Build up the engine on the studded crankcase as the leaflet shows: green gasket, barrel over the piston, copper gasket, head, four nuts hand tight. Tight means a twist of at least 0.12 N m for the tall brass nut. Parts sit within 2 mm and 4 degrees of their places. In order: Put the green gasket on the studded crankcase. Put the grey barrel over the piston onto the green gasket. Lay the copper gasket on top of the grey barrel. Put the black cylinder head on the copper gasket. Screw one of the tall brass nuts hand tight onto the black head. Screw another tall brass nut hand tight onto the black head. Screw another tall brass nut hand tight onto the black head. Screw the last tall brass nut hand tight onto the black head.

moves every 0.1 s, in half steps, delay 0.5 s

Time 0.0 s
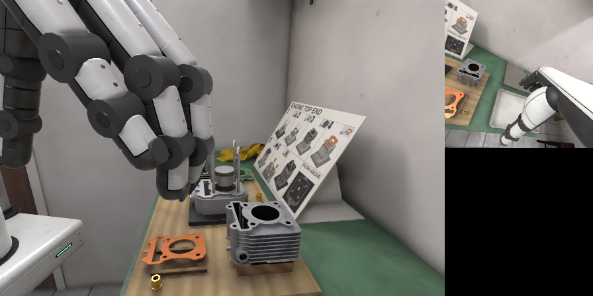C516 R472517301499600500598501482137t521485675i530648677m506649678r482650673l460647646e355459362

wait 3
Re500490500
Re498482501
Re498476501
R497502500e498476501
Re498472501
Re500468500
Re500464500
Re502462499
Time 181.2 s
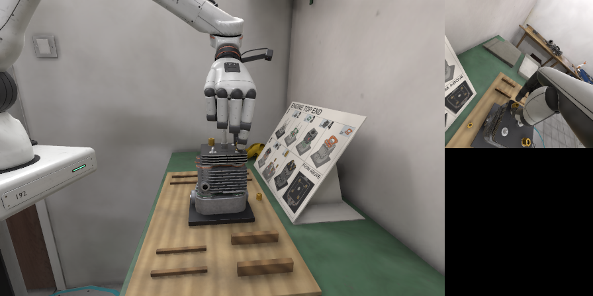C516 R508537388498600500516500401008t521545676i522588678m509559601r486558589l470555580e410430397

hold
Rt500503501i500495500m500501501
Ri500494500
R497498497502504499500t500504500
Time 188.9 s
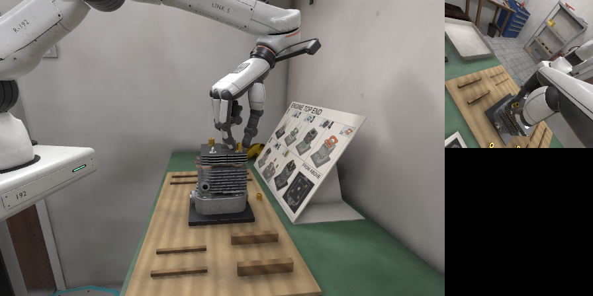C516 R507537388500600501418500442008t521545676i523585678m509563594r486559584l469558576e433451395

R497496500500406497500m499500503r500500502
R496496501500440497500m500500503r500500503
R496496501
Rm500499502
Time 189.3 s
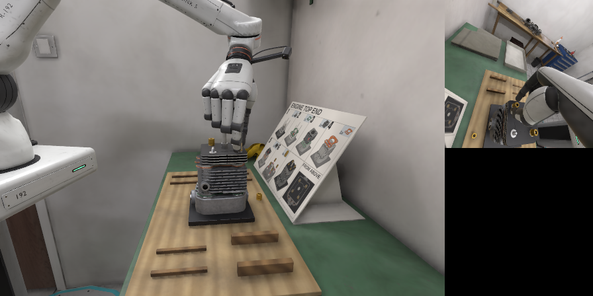C516 R508537388499600500479500402009t521546676i522588678m509564599r486556590l470556582e418437398

hold
Rt500503500i500498500m500499502
Rt500506500i500496500
Ri500495500
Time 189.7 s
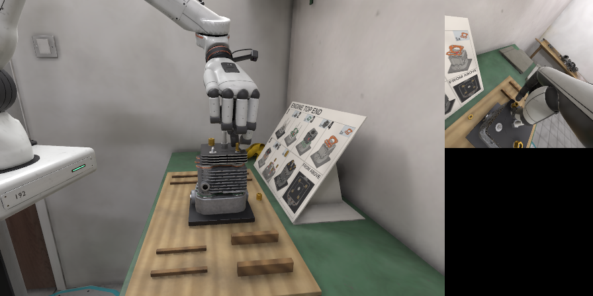C516 R508537388499600500533500406010t521545677i522588678m509563603r486556593l470556584e403426395

R497498500499506498500t500501500i500499500
R497498500499518498500t501507498i501494498m500500499r499501499l501500499
R497498497500550500500t502513496i502488496m500499495r500500496l501500496
R499498496503582500500t502521493i503481493
R500500497501598502500t502521493m500500495r500500496l501501496
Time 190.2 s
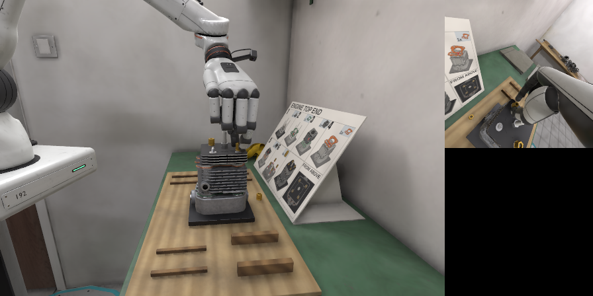C516 R508537388500600500533500406006t521547677i522587678m509562605r486557594l470556584e402426395

R500500497501602502500i503484494m500500495r500500496l501501496
R499498498501602502500t504519494i503485495r500500496
R497498497501602502500t504518494i502486495m500500496r500501496l500501497
R499500496501600502500t504517495i501487496m500500496r499501496l500501497
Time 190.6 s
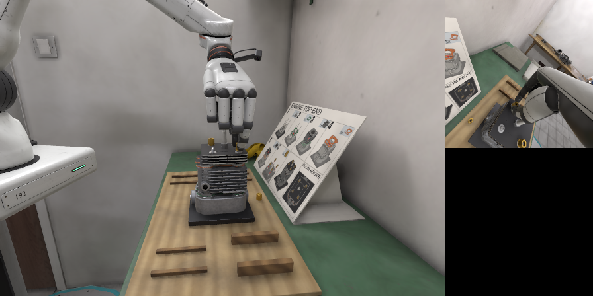C516 R507537388500600499515499401000t521550676i523582677m509562604r486557592l470556583e407428397

R499500496503604500500t504515495i502488496m500500496r499501496l500501497
R497500497503604500500t504514496i502489497m500500496r499501496l500501497
R497500497504602502500t504512496i502491497m500500496l500501497
R499500496504596502500t503511497i500492498m500501497r500502498
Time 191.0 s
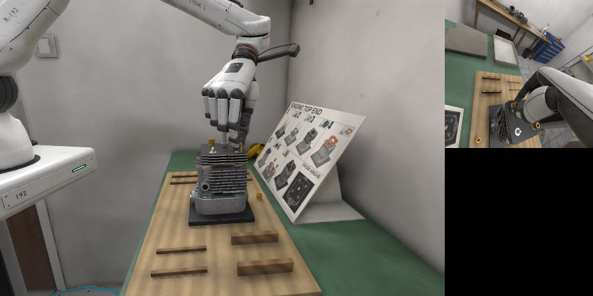C516 R507537388501600499442500418000t520551676i523581677m509562597r486556587l470557578e425442398

R498500494504584499500t503510497i501494498m500501497r500502499l500501499
R496498495503552497500t503509497i500494498m500502498r500502499
R497498497503518497500t503508498i501495498r499502499
Rt503508498
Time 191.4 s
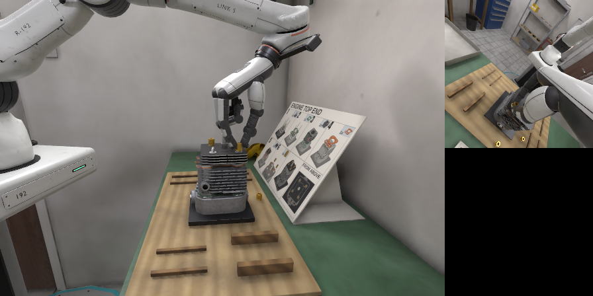C516 R508537389501600498402500481000t520551676i523581677m509562593r486557582l470558574e437456392

Rt503510497i501494498
Rt502509497
R497498497500488500500t501503499i500497499
R496498495500474500500t500499500i500501500
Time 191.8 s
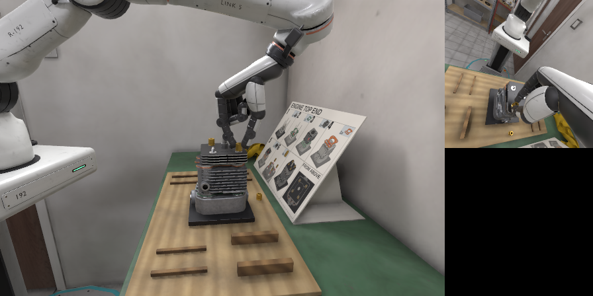C516 R508537389499600499408500538000t520551676i523581678m510564589r486559580l469560572e438457384

R496498498500450500500t500498500i500501500
R496500498500428500500t500498500i500502500
R497500500497412500500t500498500i499502500
R497498500497404500500t500497500i499503500
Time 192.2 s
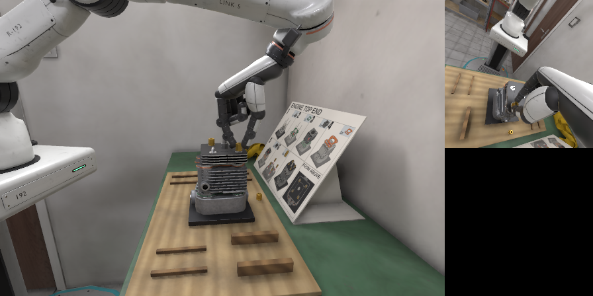C516 R508537389500600500408500538001t521551676i523582677m510564589r485560580l469560572e438457384

R496498501497402500500
R497498500496404501500i500501500m500500501r500499501l500500501
R497496500497402500500t501499500i500501500m500500503r500499502l500500504
R499494498497402500500m499500508r500498509l501497507
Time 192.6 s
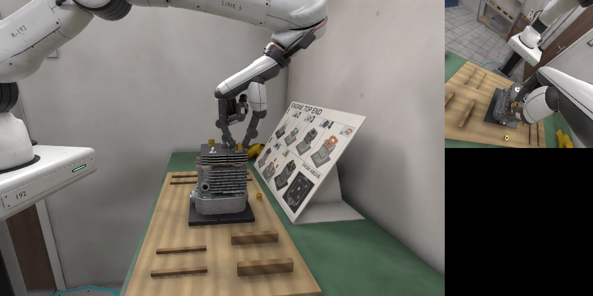C516 R508537388500600501400500504004t521549676i523584678m510564589r485560580l469560572e438458388

R497494500497402497500i500501500m499498507r500498507l502496508
R498496501497402497500m499498511r500499504l501497506
R497496503499402498500r500500503l500500502
R497496503499404498500m500500507r500500503l500500503
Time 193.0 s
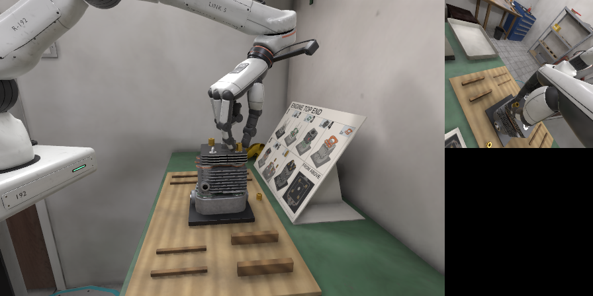C516 R508537388499600501429500430009t521546676i522586678m510564589r485560580l468560573e427445397

R496496501500434497500r500499504
Rm500500502r500500503
R498498501500496497500m500500502r500500503l501499501
Rr500500502
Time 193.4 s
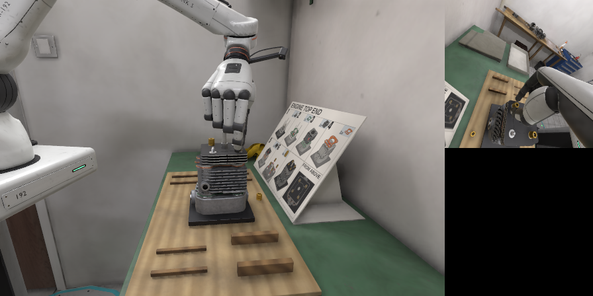C516 R508537388499600500495500400008t522545676i522588678m509562600r486558588l469556581e410431397

Rt500501500l501500501
Rt500504500i500497500
R499498498502502499500
R499498498502508499500t500504500i500497500
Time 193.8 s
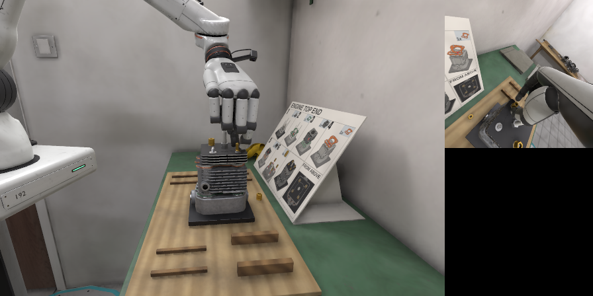C516 R508537388499600500533500406008t522545676i522588678m509562604r486557592l469556584e402426395

R497498500500516500500t500499500
R497498500500544500500t500505498i500495498m500500499r500500499l500500499
R499498498500580500500t501516495i502484495m500500496r500500496l500500496
R499500498501598502500t503527490i505474490m500499495l501500496
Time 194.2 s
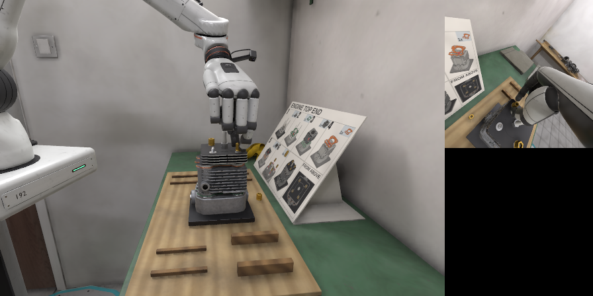C516 R508537388500600499534499406007t522547676i522587678m509562606r486557593l470555585e402426395

R499502498501602502500t504531488i505472488m500500495r500500496l501501496
R499502498501602502500m500500495r500500496l501501496
R497500497501602502500t504528489i504474489m500500496r500501496
R497500497503604503500i505475490m500500496r500501496l501501497
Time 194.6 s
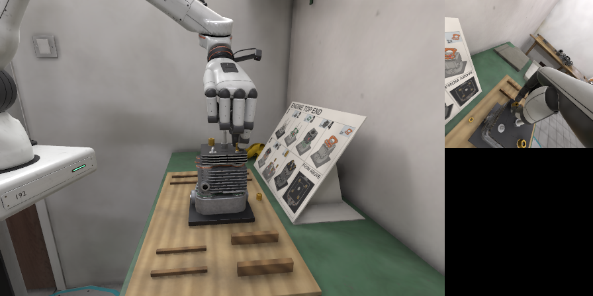C516 R508537388501600500509500400001t521550676i523583677m509562605r486557593l470556584e410431397

R497502497504602502500t504525490i504477490m500500496r500501496l500501497
R497502497503604500500t504524491i503479491m500500496r500501496l500501497
R497502497503604500500t504522493i502480492m500500496r500501496l500501497
R499500498504596502500t504521493i503481493m500500496l500501497
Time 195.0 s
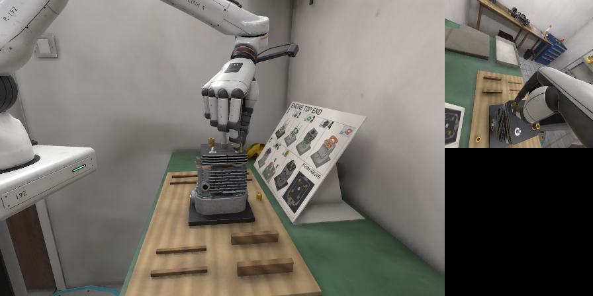C516 R508537388501600499445500416000t521552675i523581677m509562599r486557588l470556580e424442398

R497500497506584500500m500501496r499502498
R496500498504556499500t504520493i503482493r499502498l500501499
Rt503519493i503483493m500501498
R497500500i503484494m500501499r500502499
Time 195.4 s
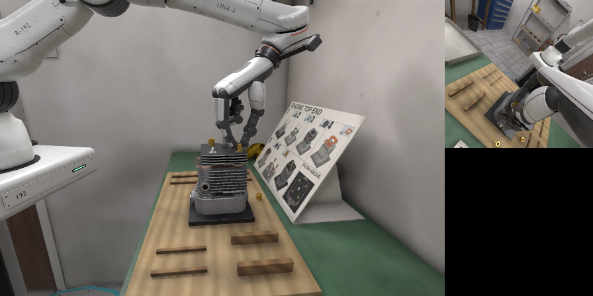C516 R508537388501600499402500480000t521552675i523581677m509562594r486558583l469558575e437456392

R497500500502500499500
Rt503521492i503482493
Rt503523492i503480492
Rt502519494i502483494
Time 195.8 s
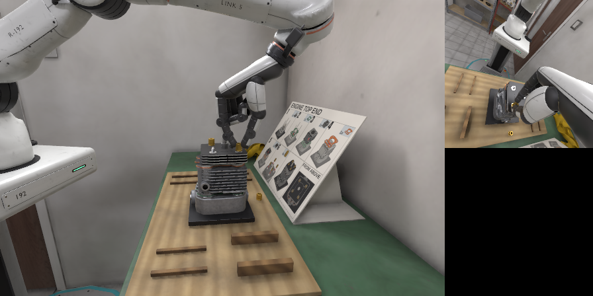C516 R508537389499600499408500538000t521552676i523581677m509563590r486560580l469559573e438458383

R496500498500490500500t501508498i501493498
R496500498500474500500t500499500i501500500
R497500500500450500500t500499500i500501500
R497502497500430500500t500499500i500502500
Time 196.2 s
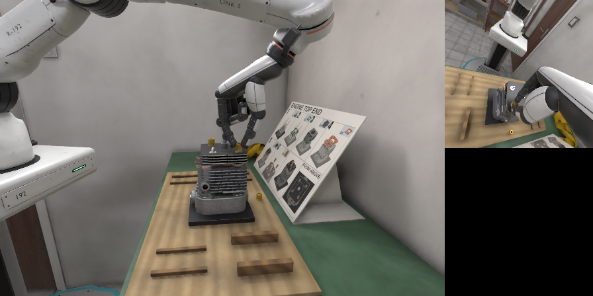C516 R508537389500600500408500540000t522552676i523581677m509564589r486561580l469559572e438457383

R499502498497414500500t500499500i500502500
R499498498497406500500
R497496500497402500500t500499499i500500499
R496496498497400500500
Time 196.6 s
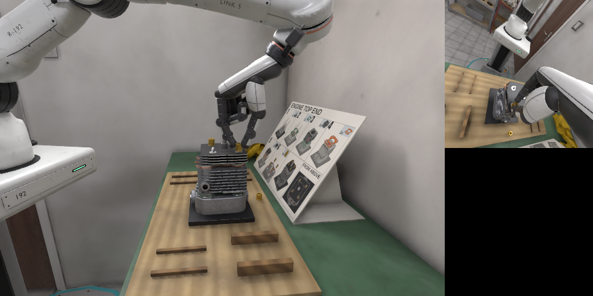C516 R508537389500600500405500531001t522550676i523581677m509564589r486561580l469559572e438457384

R497496500497400500500
R499496498496400498500i500499500
R499494498496402498500t499498501i499501501m500498506r500497504l501497503
R497494500497402497500t499496502i498505502m500499507r500498508l500498506
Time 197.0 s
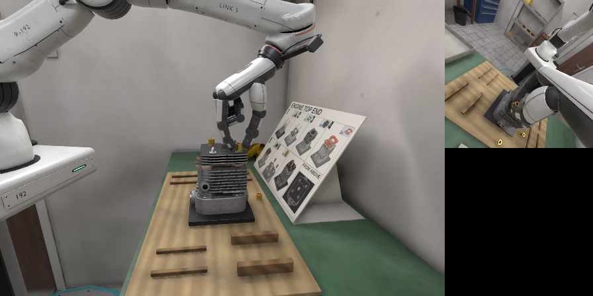C516 R508537388500600501407501463005t522549676i523585677m509564589r486561580l469559572e434452394

R497494500499400498500t499497501i499504501m500498510r500497509l501497507
R497494500499404498500l501499505
R498496501497432497500m499500504r500500503
R496496501499470496500m499500503r500500503l500500502
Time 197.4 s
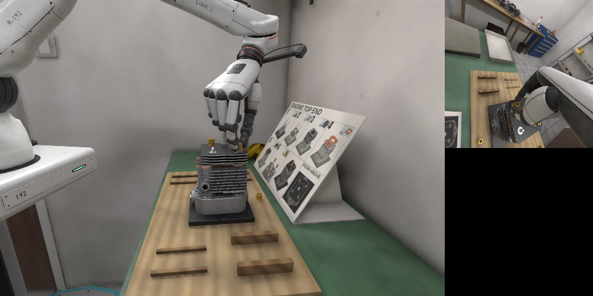C516 R508538388500600501457500410005t522548675i523584677m509564589r486561580l469559573e420438398

Rm499500503r500500503l500500502
Rm500500503r500500503l500500502
Rm500500503r500499502l501500503
Rm500500503r500499502
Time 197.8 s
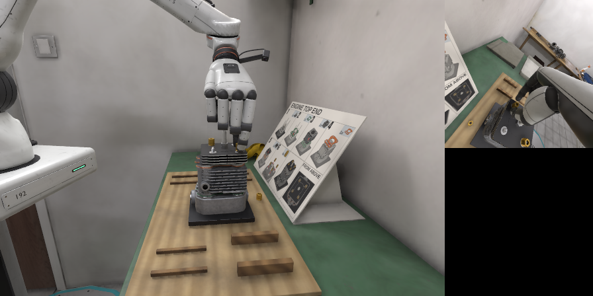C516 R508537388499600500520500402009t521545677i522589678m510561599r486558589l469556580e406428396

Rt500503500i500497500
R499498498t500504500i500496500m500501502
R499498498500504500500i500496500
R499498498500510500500t500504500i500496500
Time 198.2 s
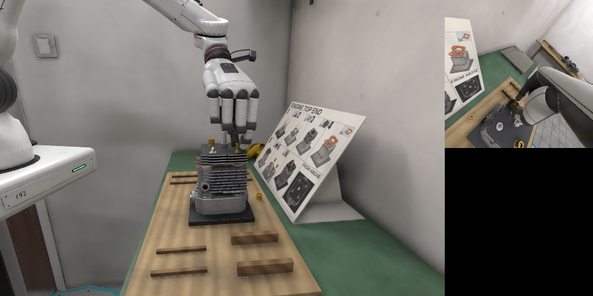C516 R508537388500600499533499406009t521545676i522589678m509561603r486558593l470556584e402426395

R499498498500524500500t500504499i500495499m500500499r500500499
R497498497501558502500t500499500i500499500m500499500r499500500
R497498497501588502500t500504499i501496499m500500499
R499500498500600500500t501513496i502488496m500500496r500501496l500500497
R499502498501604502500t502522493i503480493m500499495r500500496l501500496
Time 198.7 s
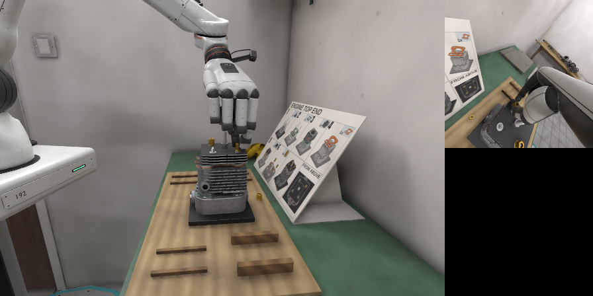C516 R508537388500600499532499405004t521548676i522585678m509562605r486557594l470556584e403426395

R499502498501606502500t503521493m500500495r500500496l501501496
R497502497501604502500m500500495r500500496l501501496
R496500498503600503500t503517495i503483494m500500496r500501496
R497502497504602502500t503516495i503485494m500500496r500501496l501501497
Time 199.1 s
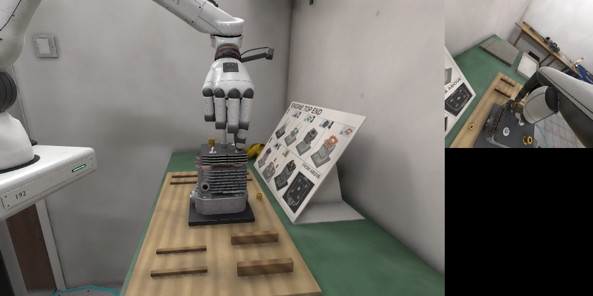C516 R508537388501600500483500401002t521549676i523582678m509562605r485557594l470556584e417436398

R499502498503602500500t502515495i502487495m500500496r500501496l500501497
R499500498503600500500t502513496i502488496m500500496r500501496l500501497
R499500498504594499500m500500496r500501496l500501497
R496500498504576499500t501514496i502486496m500500496r500501497l500501497
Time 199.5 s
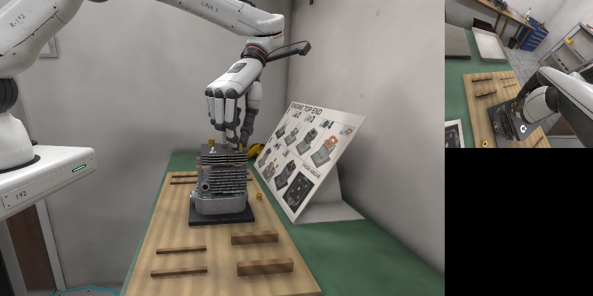C516 R508537388501600498424500435000t521551676i523581678m509562599r486557589l470557580e430448397

R496500498504540499500t501513496m500501496r500501497
R499500498504514499500t501513496i502488496r499502498l500501498
Rt501511496i502490496m500501498
Rt500509497i501492497m500501499r499502499
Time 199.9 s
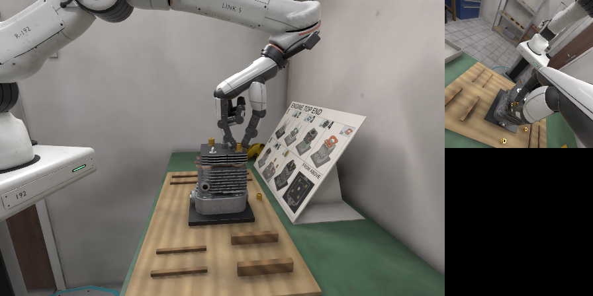C516 R508537389500600498400500505000t522551676i523581677m509562594r486558584l469558576e439459388

R497500500502496499500t500506498i500494498r500501500
R496500498500484500500t500501500i500498500m500500501r500499500
R497500500500466500500t500499500i500500501m500499501
R497500500499442498500t500499500i500501500
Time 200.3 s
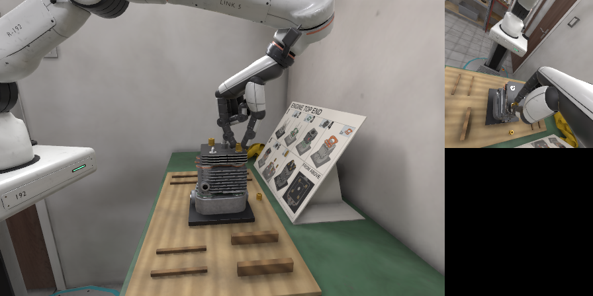C516 R508537389499600500408499540000t522551676i523581678m509563590r486560580l469560572e438458383

R496500498499422498500t500498500i500502500
R496498498497410500500t500497500i500502499
R497498497497402500500t500496500i500503499
R499498498497400500500
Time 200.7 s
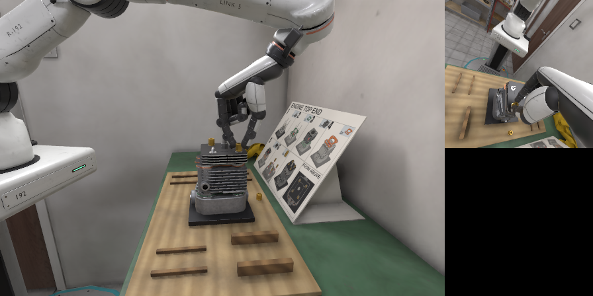C516 R508537388500600501406499535002t522550676i523582678m509564589r486560580l469560572e438458384

R499496498496402501500t500499500m500500501r500500502l500499502
R497496500496400498500i499502500m500500503r501497504l500500504
R497494500496400498500t499500501i499501501m499499510r500498508l501498505
R497494500497402500500i499501501m499499507r500499506l501497508
